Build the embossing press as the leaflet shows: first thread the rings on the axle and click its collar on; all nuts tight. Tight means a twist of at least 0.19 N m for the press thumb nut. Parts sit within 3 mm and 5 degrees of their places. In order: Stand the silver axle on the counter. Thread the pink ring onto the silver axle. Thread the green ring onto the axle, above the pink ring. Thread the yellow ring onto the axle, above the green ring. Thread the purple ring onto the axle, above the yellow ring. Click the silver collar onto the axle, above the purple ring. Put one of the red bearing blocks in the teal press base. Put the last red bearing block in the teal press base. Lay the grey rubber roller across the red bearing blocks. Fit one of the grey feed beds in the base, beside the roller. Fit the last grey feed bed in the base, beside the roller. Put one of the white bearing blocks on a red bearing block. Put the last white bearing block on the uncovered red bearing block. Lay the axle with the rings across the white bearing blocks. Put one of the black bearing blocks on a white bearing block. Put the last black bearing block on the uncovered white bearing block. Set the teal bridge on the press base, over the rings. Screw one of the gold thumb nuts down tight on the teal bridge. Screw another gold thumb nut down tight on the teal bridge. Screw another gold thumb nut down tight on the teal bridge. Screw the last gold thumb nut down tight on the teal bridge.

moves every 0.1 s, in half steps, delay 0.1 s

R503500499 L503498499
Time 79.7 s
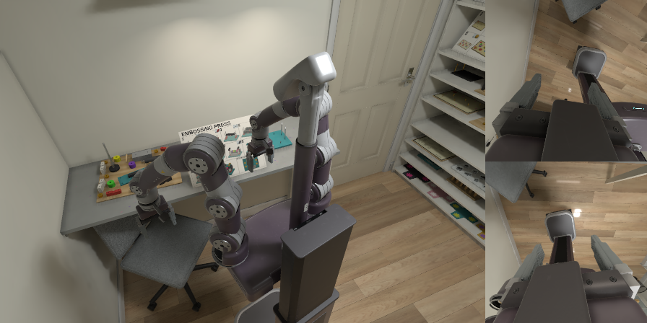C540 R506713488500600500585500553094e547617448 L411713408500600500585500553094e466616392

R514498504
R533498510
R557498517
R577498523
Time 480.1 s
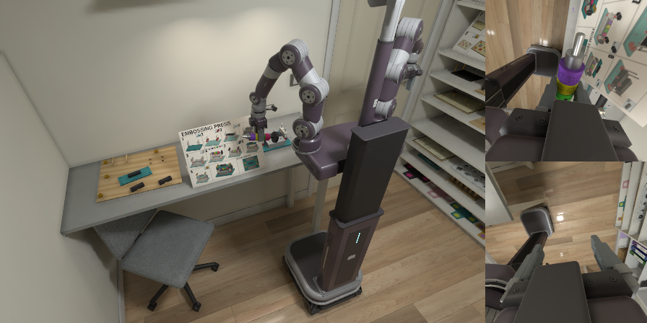C540 R700693605500600500594500534094e663599559 L508716544500600500467500594035e542602521

B499485500
B499485500
B498486500
B498487501
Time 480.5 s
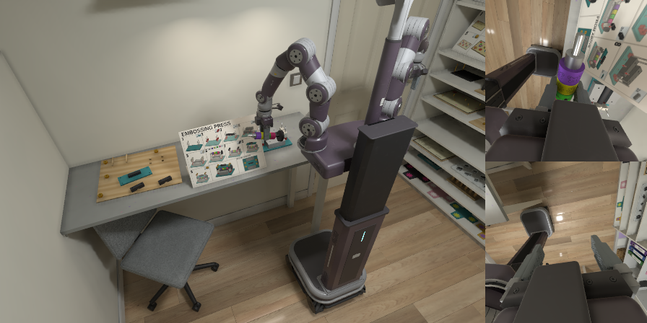C540 R706693606500600500594500534094e669599561 L515716546500600500467500594035e548602522

B499488500
B499490500
B499492500
B499493500
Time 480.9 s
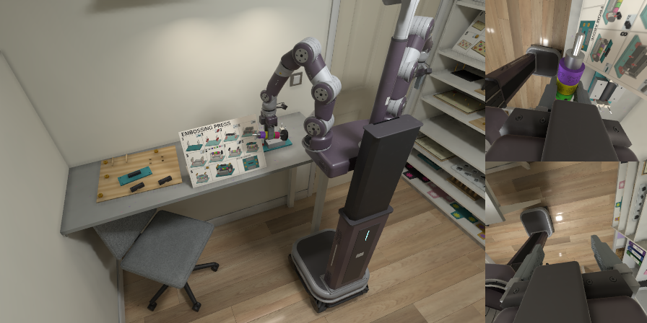C540 R711693608500600500594500534094e674599562 L520716547500600500467500594035e553602523

B500494500
B500495500
hold
hold
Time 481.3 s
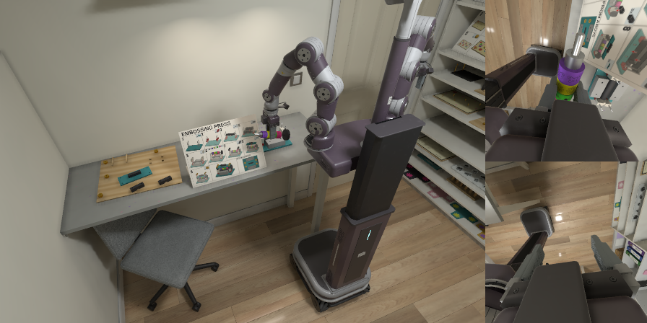C540 R713693608500600500594500534094e676599562 L522716548500600500467500594035e555602524

hold
L498498499
L505500516501500498500
L511502535501500496500
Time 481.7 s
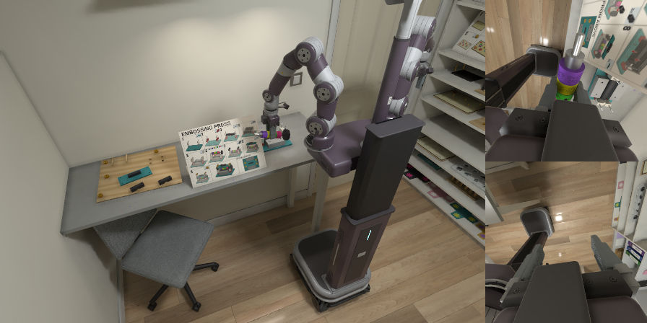C540 R712693608500600500594500534094e676599562 L522716549500600500467500594035e554602525

L517504556501500496500
L521504570502500494500
L523506575504500493500
L521508577504500493500
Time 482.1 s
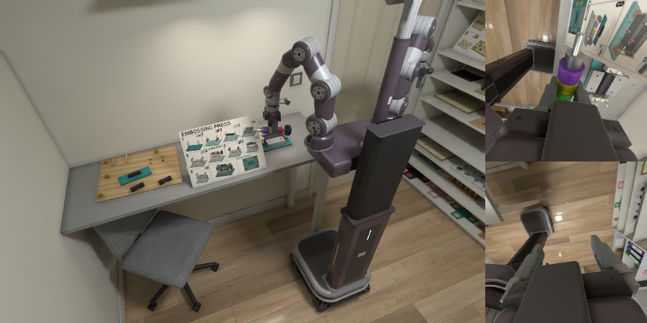C540 R713693608500600500594500534094e676599562 L526718563504600501466501594035e552605533

L521508575504500493500
L521506575504500493500
L521506577504500495500
L518508578504500495500
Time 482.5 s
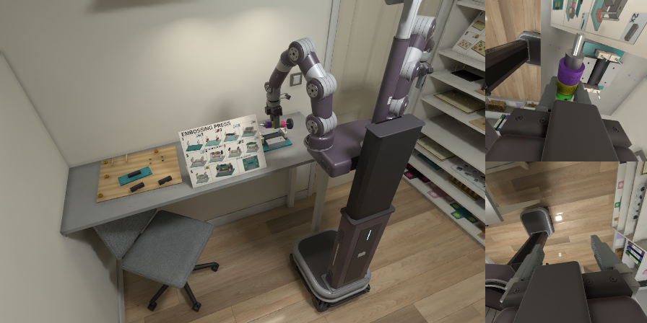C540 R712693608500600500594500534094e676599562 L530720580508600502466501594035e551609543

L513514576505500491500
L504518575506500487500
L497522573507500485500
L491526571508502484500
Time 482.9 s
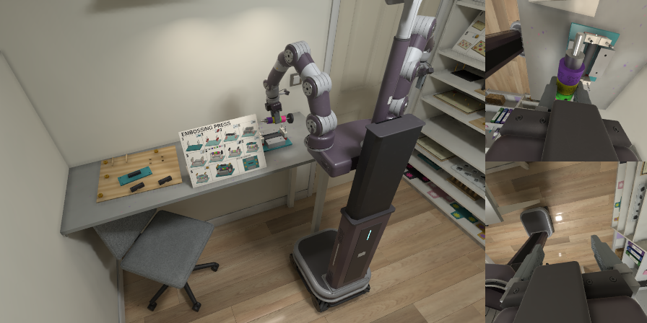C540 R713693608500600500594500534094e676599562 L532725597516599505466501594035e547617554

L490532568510502482500
L490538562509500484500
L492552542506500489500
L495560521
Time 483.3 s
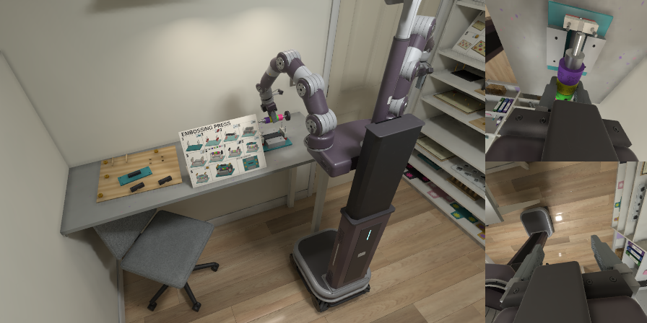C540 R712693608500600500594500534094e676599562 L530734611527596508467501595035e540629564

L497550508
L500532500
L501520496
L501516496
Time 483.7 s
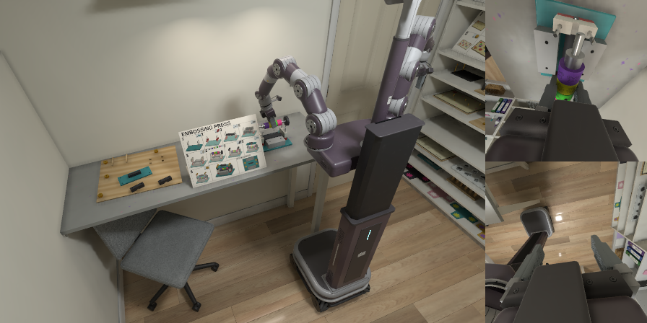C540 R713693608500600500594500534094e676599562 L530743612527596509468500595035e538635568

L499514497
L499512497
L501510498
L501506498
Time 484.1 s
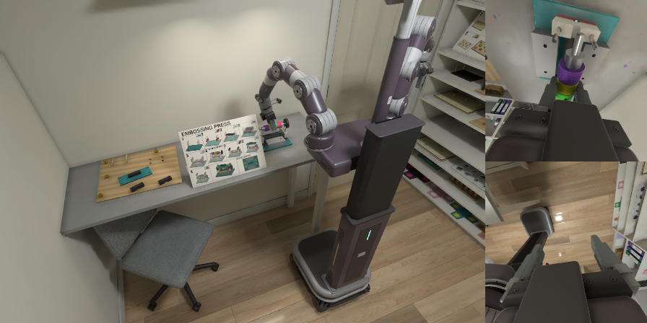C540 R712693608500600500594500534094e676599562 L530747612527596509467500595035e537638569

L501502498
L501500498
hold
hold
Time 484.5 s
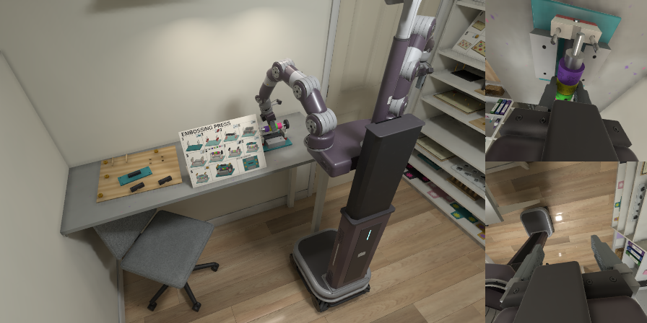C540 R712693608500600500594500534094e676599562 L530748612527596509467500595035e537639569

hold
hold
hold
L499496496
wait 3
L501498498501498498500
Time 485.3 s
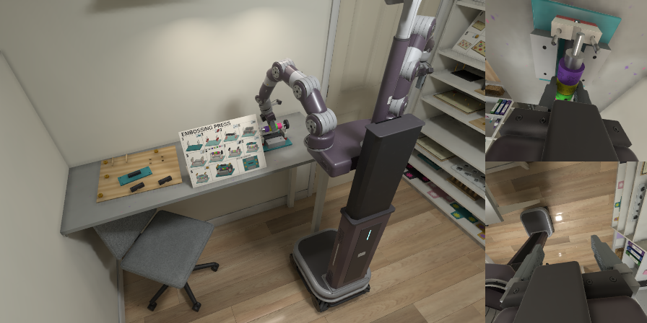C540 R712693608500600500594500534094e676599562 L530748612527596509467500595035e537639569

L501502496
L501506496
L501508496
L501508496
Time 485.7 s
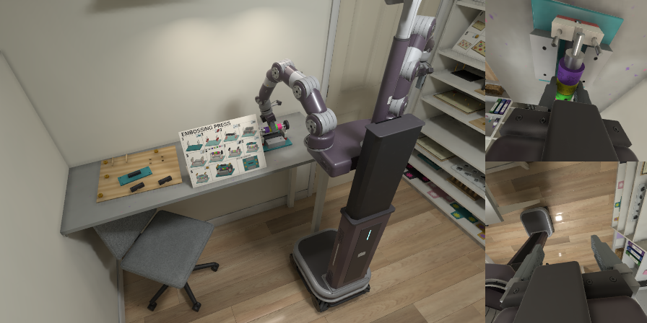C540 R712693608500600500594500534094e676599562 L530750612527596509467500594035e536640569

L501506496
L501506498
L501508498
L499508497
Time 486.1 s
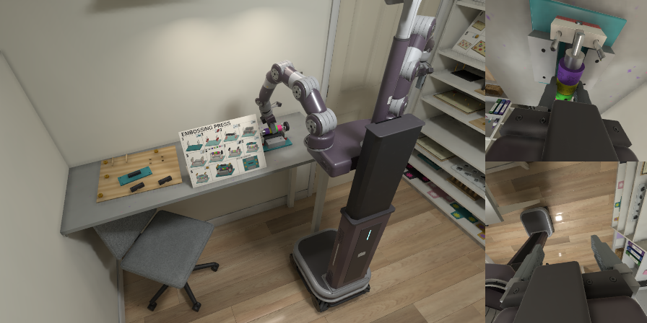C540 R713693608500600500594500534094e676599562 L530752612527596509467500594035e536642570

L499508496
L499506496
L501504498
L501502498
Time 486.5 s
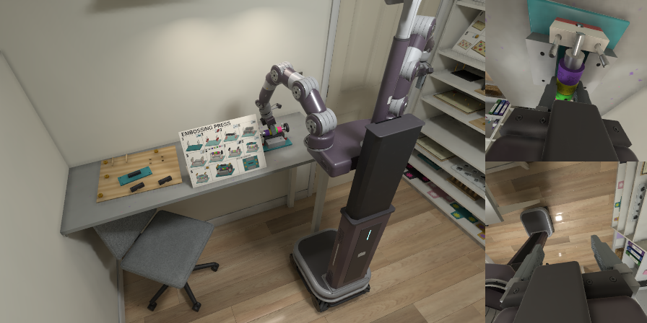C540 R712693608500600500594500534094e676599562 L530755611527596509467500594035e536643571

L501502498
L499502497
L499502497
L501500498
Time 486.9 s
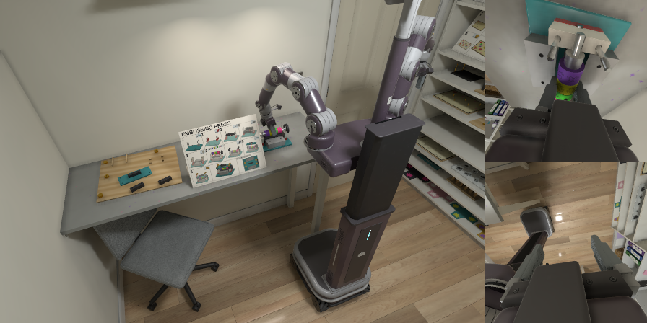C540 R713693608500600500594500534094e676599562 L530756611527596509467500594035e535644571

hold
L501500498
L501500498
L501500498
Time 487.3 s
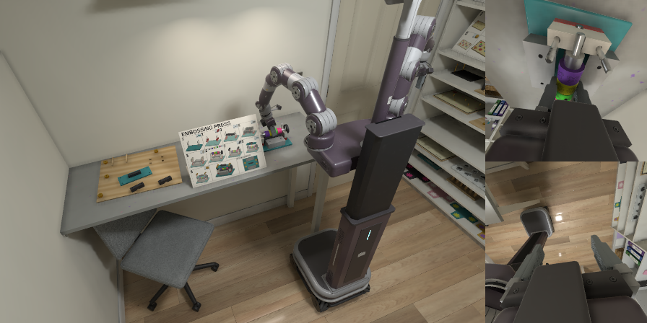C540 R713693608500600500594500534094e676599562 L530757611527596509467500594035e535645571

hold
L501500498
hold
L499500497
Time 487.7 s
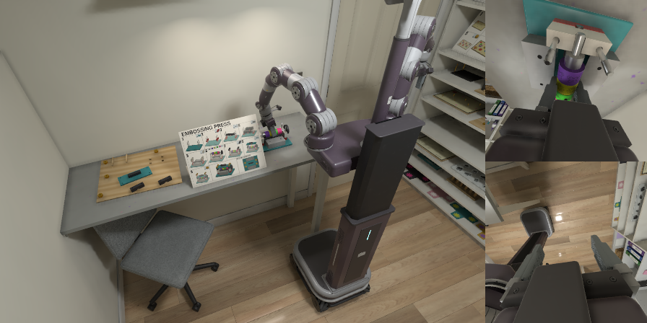C540 R713693608500600500594500534094e676599562 L530757612527596510467500594035e535645571

hold
L501502498
L501496498
hold
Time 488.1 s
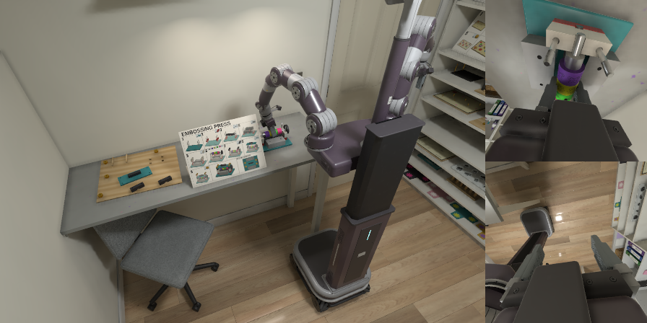C540 R713693608500600500594500534094e676599562 L530757611527596510467500594035e535646571

hold
hold
hold
hold
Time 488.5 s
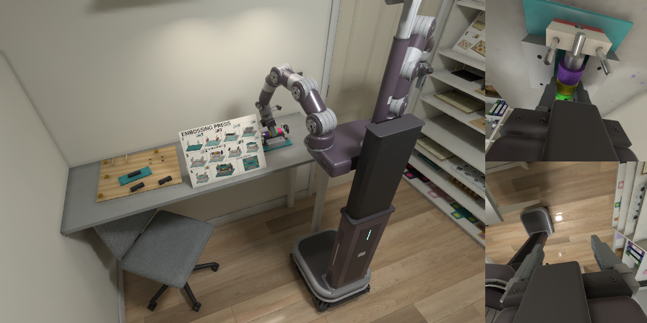C540 R713693608500600500594500534094e676599562 L530757612527596510467500594035e535646571

L501500496500500500514
hold
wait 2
L499498497
L499494497
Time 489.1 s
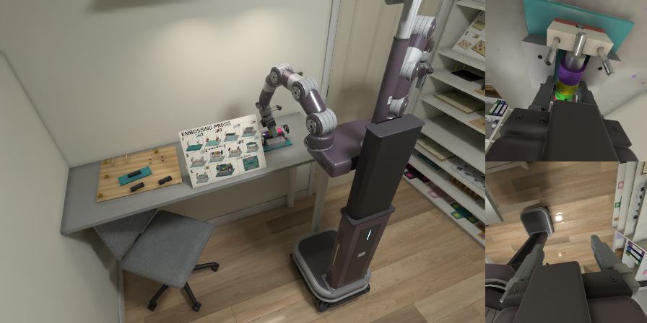C540 R713693608500600500594500534094e676599562 L530757611527596509467500594049e535646571

L499488497
L501482498
L501474498
L501462498
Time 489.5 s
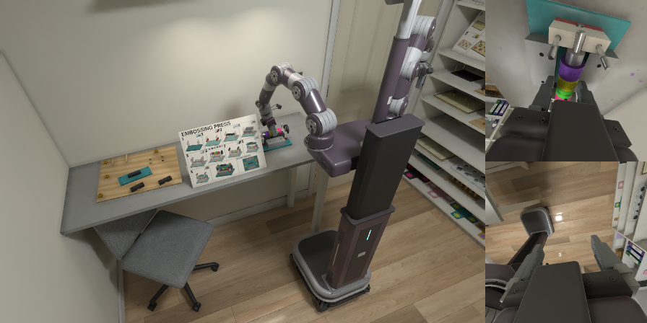C540 R713693608500600500594500534094e676599562 L530754611527596510467500594049e536643571

L501454498
L499452497
L499454497
L501456496
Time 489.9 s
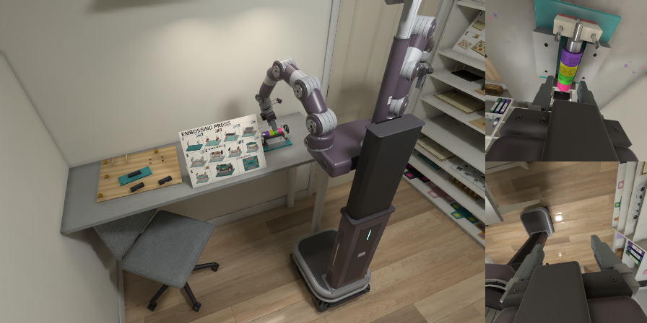C540 R713693608500600500594500534094e676599562 L530744611527596510466500594049e538636568

L501454498
L499452497
L501452496
L501452498
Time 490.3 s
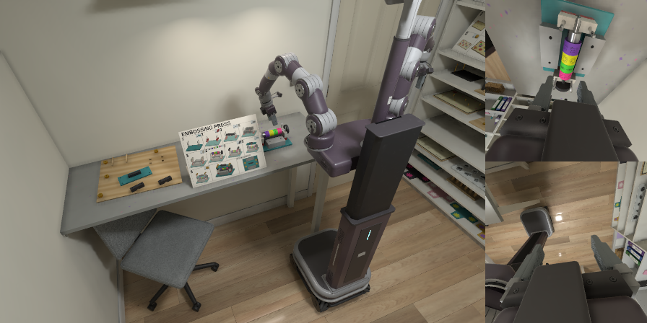C540 R713693608500600500594500534094e676599562 L530734611527596510467500594049e540629564

L501460498
L499480496
L499494497
hold
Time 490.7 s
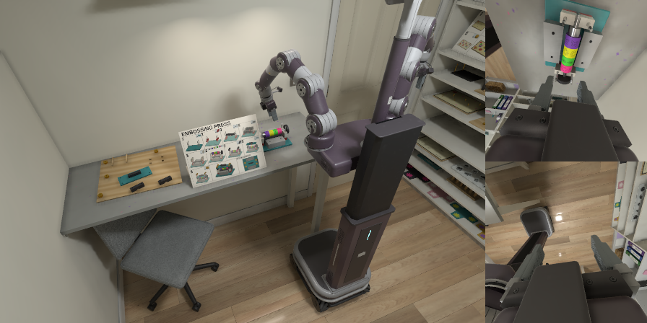C540 R713693608500600500594500534094e676599562 L530728611527596510467500594049e541626562

hold
L503496486501506503500
L507492473500514506500
L508490463499522508500
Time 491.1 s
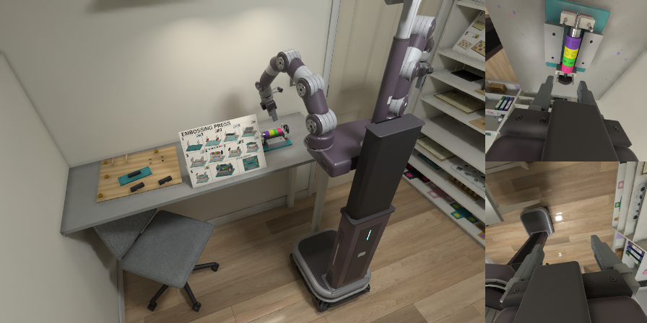C540 R712693608500600500594500534094e676599562 L531728609526596508471499596049e542624561

L511486455499528510500
L512486451498530512500
L510486451498530512500
L508486452498530512500
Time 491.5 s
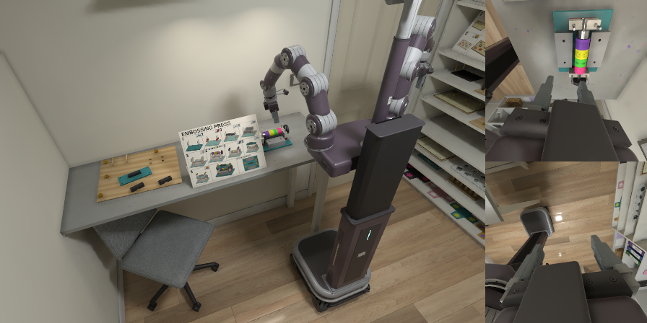C540 R713693608500600500594500534094e676599562 L533725599518598503493498600049e546618556

L503488453498530512505
L499488451499530510500
L498488449499530508503
L493490445500532506500
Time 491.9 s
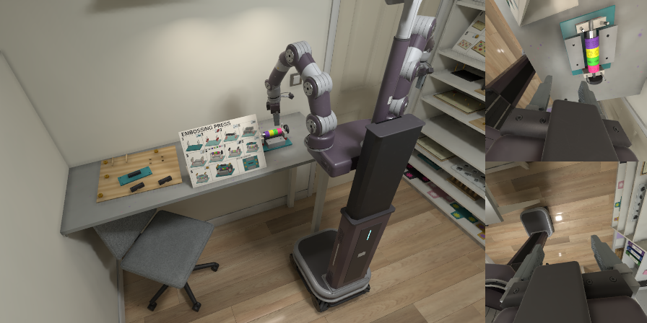C540 R713693608500600500594500534094e676599562 L534723589511599500516498599057e550613550

L490492442501532504506
L485492442501532504500
L482492441501532504506
L479494442501530504500
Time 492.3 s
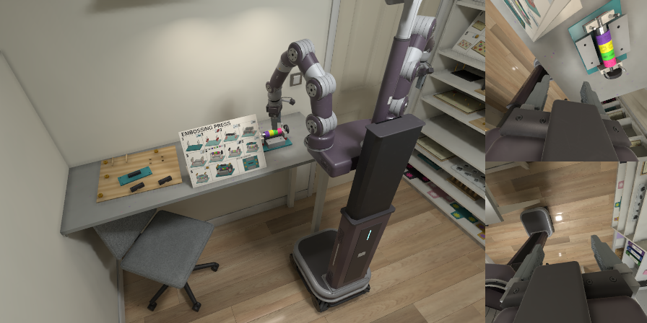C540 R713693608500600500594500534094e676599562 L531721576507600499540498592069e551609542

L479496442501530504507
L481496443501532504500
L482494441501532504506
L480494441501532504500
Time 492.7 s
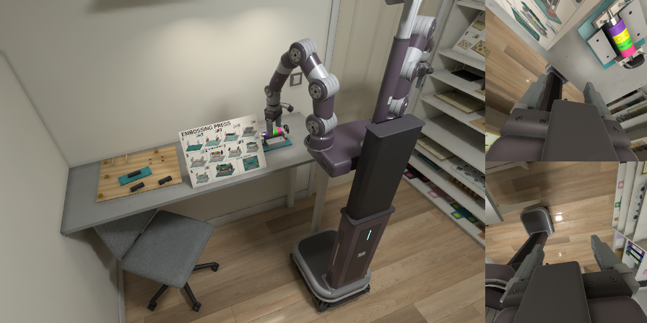C540 R713693608500600500594500534094e676599562 L527720564504600499561498579082e551606534

L479494442501532504506
L481494443501530504500
L482494446501530504500
L486494460501524503500
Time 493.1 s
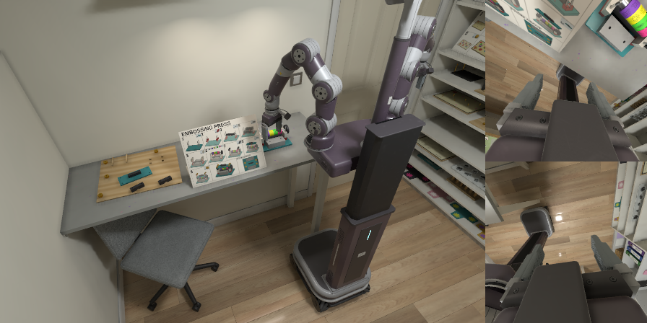C540 R713693608500600500594500534094e676599562 L523719552501600501578499563088e553604527

L490496473499514502500
hold
L497500495497502501505
hold
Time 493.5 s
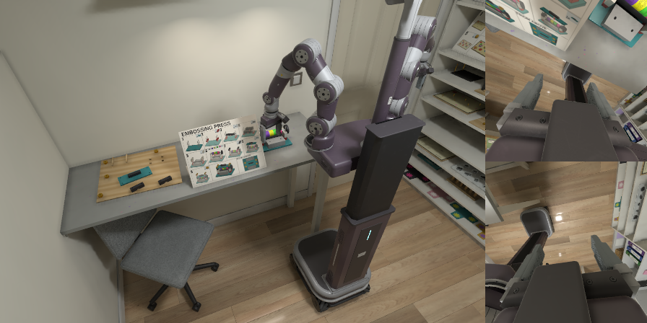C540 R713693608500600500594500534094e676599562 L521719548500600500582500557093e553604525

L500500500500500500497
hold
hold
hold
hold
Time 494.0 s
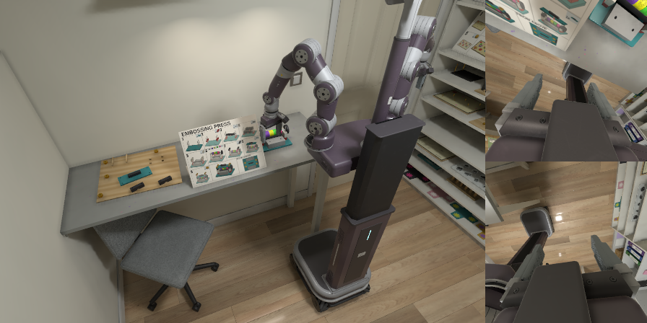C540 R713693608500600500594500534094e676599562 L521719549500600500582500557090e553604525

hold
L498500499
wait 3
B500502500
B500507500
B500515500
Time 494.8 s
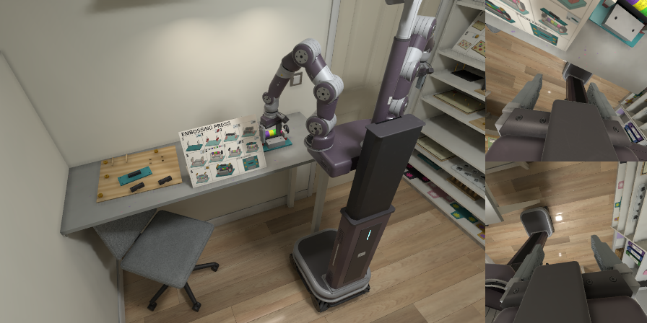C540 R712693608500600500594500534094e674599562 L521719548500600500582500557090e552604525

B500523500
B500530499
B500537499
B500544500
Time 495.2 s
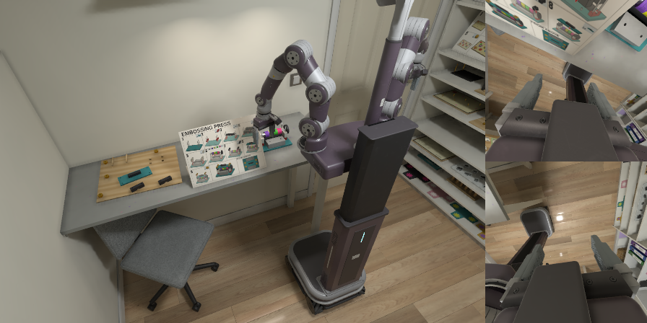C540 R700693603500600500594500534094e662599557 L508719544500600500582500557090e539604521

B501550500
B501554499
B500559499
B500563499
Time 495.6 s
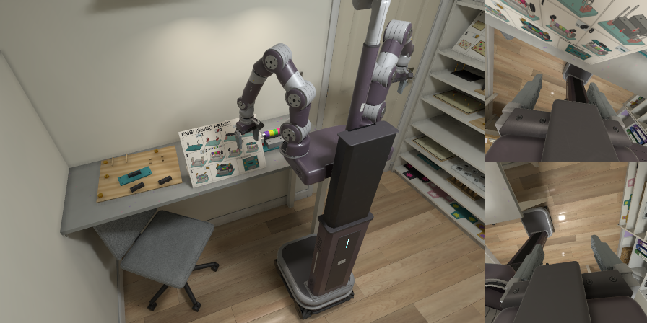C540 R678693595500600500594500534094e640599549 L486719536500600500582500557090e517604513

B501567499
B501569499
B500570499
B500570499
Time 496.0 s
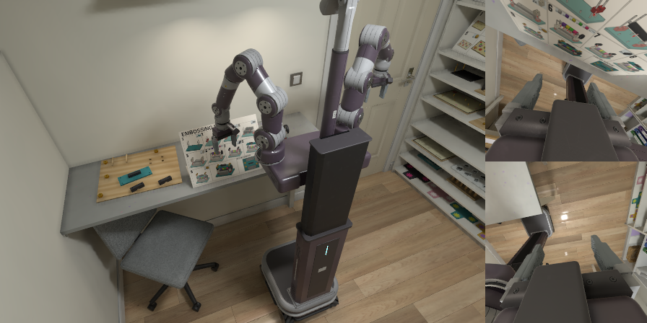C540 R649693585500600500594500534094e612599539 L457719527500600500582500557090e489604503

B500570499
B500568499
B501566499
B501563499
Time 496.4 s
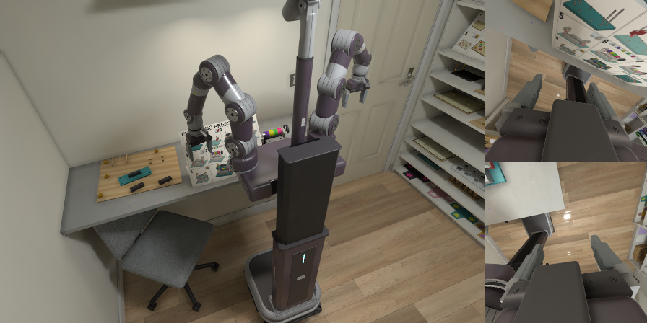C540 R621693574500600500594500533094e583599529 L429719517500600500583500556090e460604494

B500559500
B500554500
B500549499
B500543499
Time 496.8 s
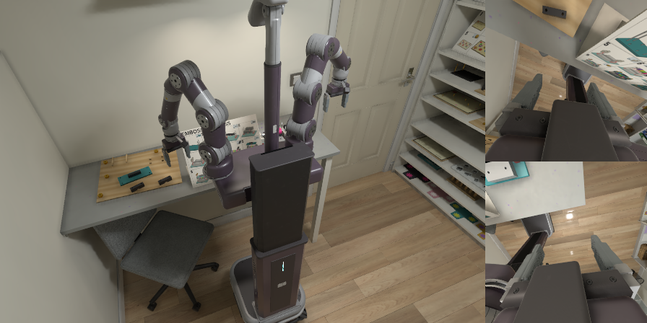C540 R597693566500600500594500533094e560599521 L405719509500600500583500556090e437604486

B500536500
B500530500
B500522499
B501514499
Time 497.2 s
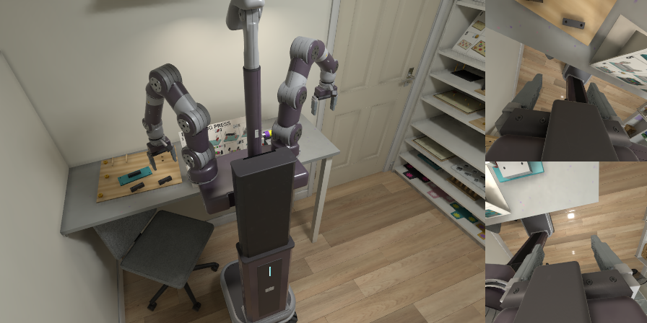C540 R585692561500600500594500533094e548599517 L392719504500600500583500556090e424604481

B501506500
hold
hold
hold
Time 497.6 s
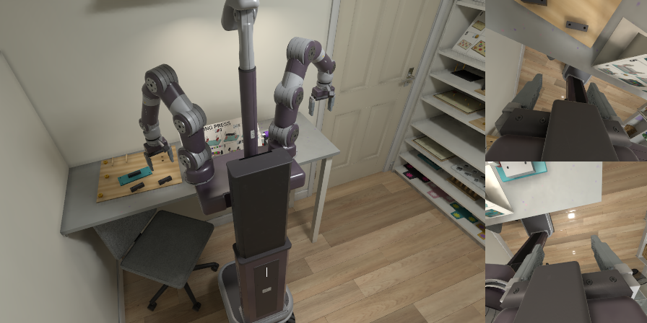C540 R584693562500600500594500533094e546599516 L392719505500600500583500556090e423604481

hold
hold
hold
hold
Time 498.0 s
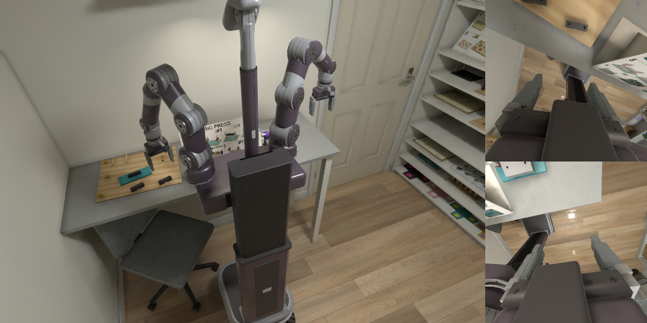C540 R584693561500600500594500533094e546599516 L392719504500600500583500556090e423604481

hold
L494510513
L483524526
L475538540
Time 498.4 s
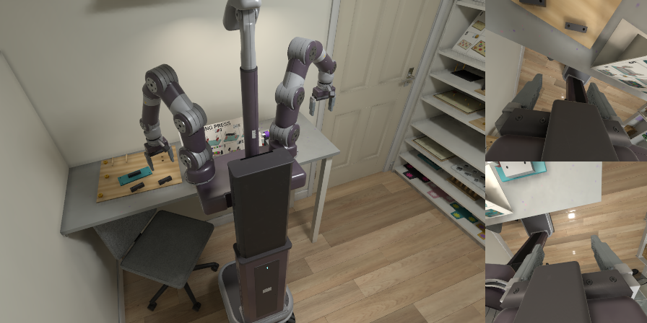C540 R584693561500600500594500533094e546599516 L390722507500600500583500556090e420606484

L466546552500498500500
L465550556
L467550557
L470550553
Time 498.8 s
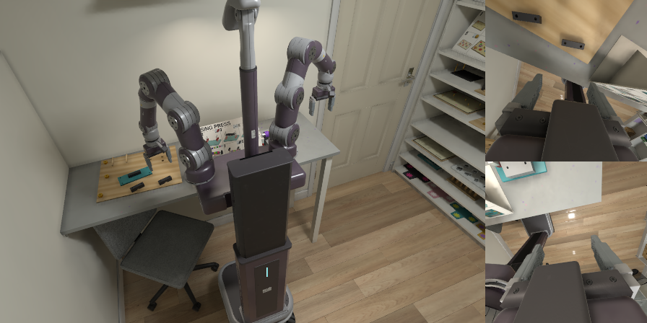C540 R584693562500600500594500533094e546599516 L383733519501600499582500557090e409615496

L474554548
L482564536
L492572525
L497576516
